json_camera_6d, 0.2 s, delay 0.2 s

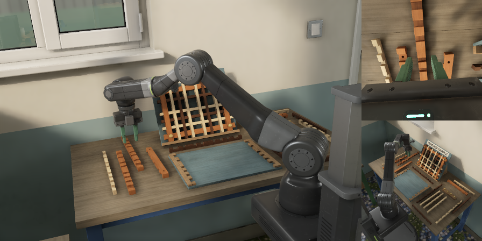R -209 76 1522, 6 93 37, 94 -17 29, 38. Base. Camera 1481, -6 -93 -36
{"arm": {"position": [-0.209, 0.076, 1.522], "rotation": [-0.337, -0.327, 0.883, 0.940, -0.173, 0.294], "gripper": 0.038}, "base": [0.000, 0.000, 0.000]}

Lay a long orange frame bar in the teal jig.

{"arm": {"position": [-0.207, 0.117, 1.538], "rotation": [-0.337, -0.328, 0.883, 0.940, -0.173, 0.294], "gripper": 0.038}, "base": [0.000, 0.000, 0.000]}
